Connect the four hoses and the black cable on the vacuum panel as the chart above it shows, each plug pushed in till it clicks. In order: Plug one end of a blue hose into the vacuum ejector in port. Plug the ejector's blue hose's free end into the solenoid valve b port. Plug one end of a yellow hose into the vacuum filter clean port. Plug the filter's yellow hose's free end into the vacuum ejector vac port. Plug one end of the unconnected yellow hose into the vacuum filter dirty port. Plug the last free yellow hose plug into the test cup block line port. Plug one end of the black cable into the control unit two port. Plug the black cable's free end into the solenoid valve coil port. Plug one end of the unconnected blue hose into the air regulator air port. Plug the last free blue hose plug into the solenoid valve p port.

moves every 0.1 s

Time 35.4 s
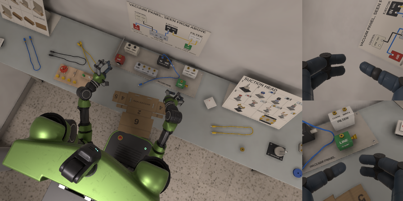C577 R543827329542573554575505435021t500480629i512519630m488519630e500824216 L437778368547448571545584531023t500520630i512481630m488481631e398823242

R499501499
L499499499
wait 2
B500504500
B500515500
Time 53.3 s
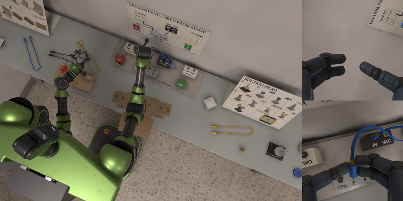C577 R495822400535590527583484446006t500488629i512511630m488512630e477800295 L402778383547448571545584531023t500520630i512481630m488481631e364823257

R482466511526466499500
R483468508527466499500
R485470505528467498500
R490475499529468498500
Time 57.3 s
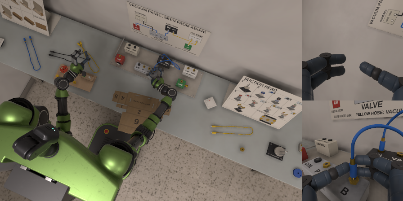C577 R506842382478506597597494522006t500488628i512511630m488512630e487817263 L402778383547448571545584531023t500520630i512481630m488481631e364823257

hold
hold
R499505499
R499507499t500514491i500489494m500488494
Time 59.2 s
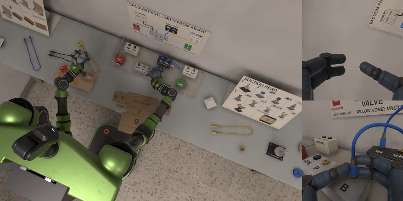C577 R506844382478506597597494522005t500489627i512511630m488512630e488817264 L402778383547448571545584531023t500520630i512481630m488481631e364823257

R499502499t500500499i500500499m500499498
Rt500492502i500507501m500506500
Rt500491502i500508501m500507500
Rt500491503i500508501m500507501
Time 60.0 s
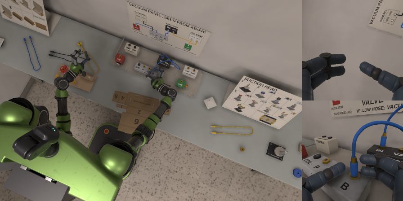C577 R506845382478506597597495522023t500479629i512520631m488520631e488817263 L402778383547448571545584531023t500520630i512481630m488481631e364823257

R503491484
R505485475m500499500
R507478467
R510474456
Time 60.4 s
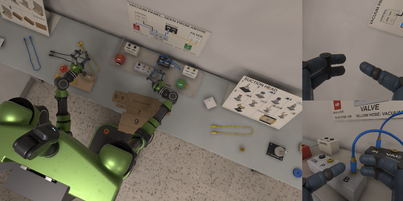C577 R508840375479507597597494522022t500479629i512519631m488519631e485819258 L402778383547448571545584531023t500520630i512481630m488481631e364823257

R511472448
R512476446
R510482451
R507489466
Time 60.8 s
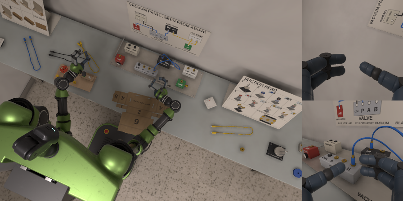C577 R512833359479507597597495522022t500479629i512519631m488519631e481822248 L402778383547448571545584531023t500520630i512481630m488481631e364823257

R503495481
hold
R500499497
hold
hold
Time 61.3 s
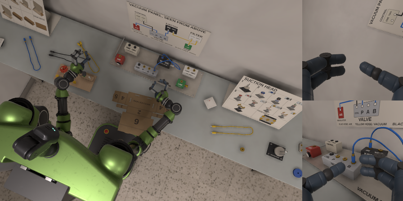C577 R512832356478506597597495522022t500479629i512519631m488519631e479823245 L402778383547448571545584531023t500520630i512481630m488481631e364823257

hold
hold
B500502500
B500508500
B500517500
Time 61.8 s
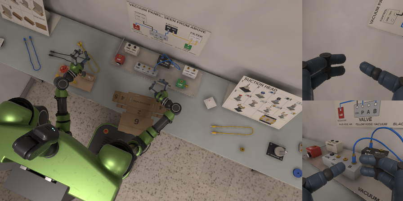C577 R511832356478506597597495522022t500479629i512519631m488519631e478823246 L401778384547448571545584531023t500520630i512481630m488481631e363823257

B500526500
B500535500
B500543500
B500550500
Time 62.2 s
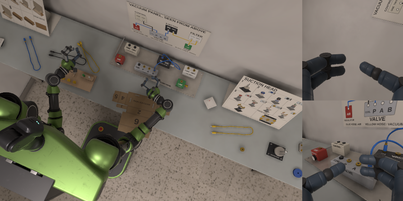C577 R496832362478506597597495522022t500479629i512519631m488519631e465823251 L386778390547448572545584531023t500520630i512481630m488481631e350823263

B499555500
B499561500
B500565500
B500569500
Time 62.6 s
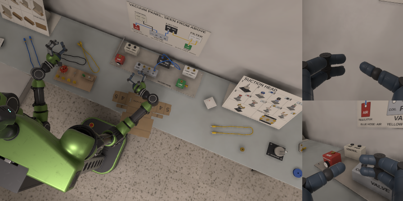C577 R472832372478506597597495522022t500479629i512519631m488519631e442823261 L361778400547448571545584531023t500520630i512481630m488481631e326823272

B500571500
B500572499
B500571499
B499570500
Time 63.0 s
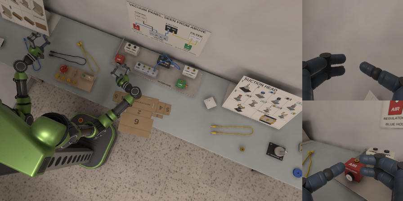C577 R443832384479506597597494522022t500479629i512519631m488519631e414823273 L333778412547448571545584531023t500520630i512481630m488481631e298823284

B499567500
B499564500
B500559500
B500553500
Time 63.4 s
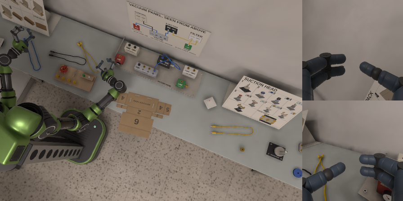C577 R418832394479506597597494522022t500479629i512519631m488519631e388823283 L308778422547448571545584531023t500520630i512481630m488481631e273823295

B500546500
B499539500
B500531500
B500522500
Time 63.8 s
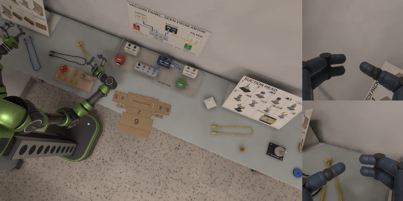C577 R404832400479506597597494522022t500479629i512519631m488519631e373823289 L294778428547448571545584531023t500520630i512481630m488481631e257823301

B500513500
hold
hold
hold
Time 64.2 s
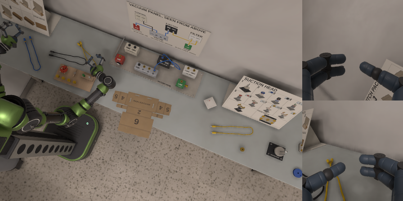C577 R403832401479506597597495522022t500479629i512519631m488519631e370823291 L293778429547448571545584531023t500520630i512481630m488481631e254823302

hold
hold
hold
hold
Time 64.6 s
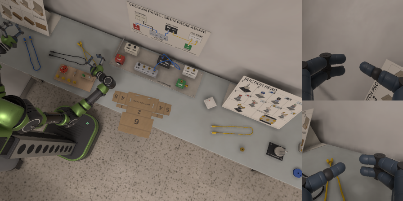C577 R403832401479506597597494522022t500479629i512519631m488519631e370823291 L292778429547448571545584531023t500520630i512481630m488481631e254823302

hold
hold
R496501503501496494500
R492504509503492486500
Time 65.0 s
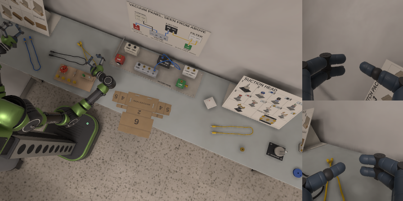C577 R402832401477506597597492523022t500479629i512519631m488519631e370823291 L293778428547448571545584531023t500520630i512481630m488481631e254823302

R487507515504487478500
R484509520505483472500
R483510522506480468500
R482510523506477467500
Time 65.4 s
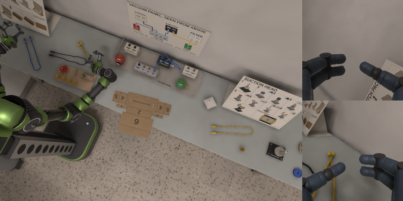C577 R397835408462510592584462538022t500479629i512519631m488519631e374821298 L293778429547448571545584531023t500520630i512481630m488481631e254823302

R482510523506476466500
R482509523506476467500
R482509523506476467500
R482508523505475468500
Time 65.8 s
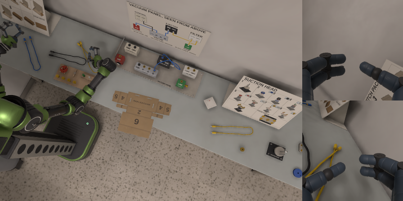C577 R391839415445520581553434553022t500479629i512519631m488519631e380817308 L293778429547448571545584531023t500520630i512481630m488481631e254823302

R482508522505474468500
R482507522504474468500
R482507521504474468500
R483506521504473469500
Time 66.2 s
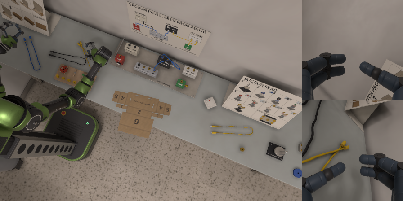C577 R385842422434538565511420559022t500479629i512519631m488519631e381811320 L292778429547448571545584531023t500520630i512481630m488481631e254823302

R483506521503473469500
R483505521503473469500
R482505520502472469500
R482505519502472470500
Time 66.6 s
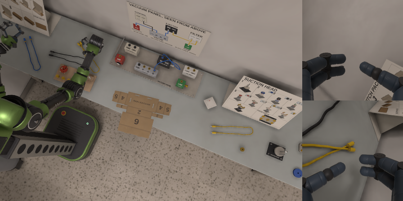C577 R380845428433559545467422552022t500479629i512519631m488519631e379805331 L292778429547448571545584531023t500520630i512481630m488481631e254823302

R482505519501472470500
R482504518501472470500
R482503518501472470500
R482503518501472470500
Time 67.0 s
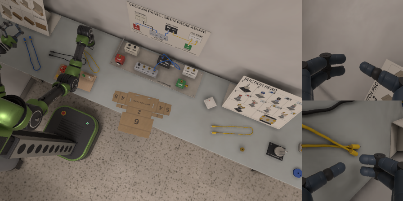C577 R376847433442576529434435538022t500479629i512519631m488519631e373800340 L292778429547448571545584531023t500520630i512481630m488481631e254823302

R481503517501472470500
R481503517501471470500
R481503516500471470500
R482503516500471470500
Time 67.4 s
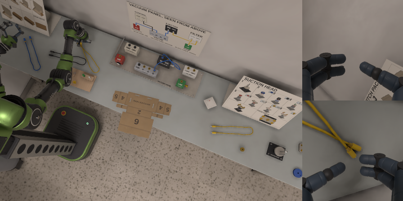C577 R370849438463592514409461512022t500479629i512519631m488519631e365795347 L292778429547448571545584531023t500520630i512481630m488481631e254823302

R482503515500471470500
R482503514500472471500
R484502511500476476500
R488501508500482482500
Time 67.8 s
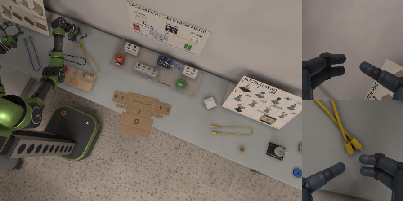C577 R365850443492600506402493480022t500479629i512519631m488519631e355792350 L292778429547448571545584531023t500520630i512481630m488481631e254823302

R493500504500489489500
hold
hold
hold
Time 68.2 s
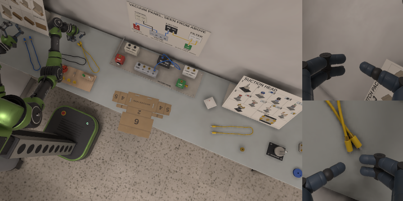C577 R364850444499600505404500473022t500479629i512519631m488519631e353791350 L292778429547448571545584531023t500520630i512481630m488481631e254823302

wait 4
R501499498
hold
hold
R501499499
hold
hold
hold
R506510502500506500500
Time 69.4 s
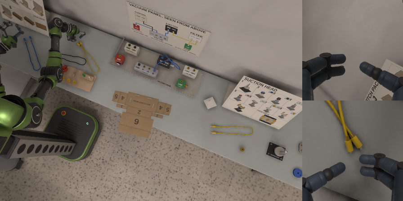C577 R364850444499600505404500473022t500479629i512519631m488519631e353791350 L292778429547448571545584531023t500520630i512481630m488481631e254823302

R510521506500511500500
R510525506500511500500
R507522502
R503515500
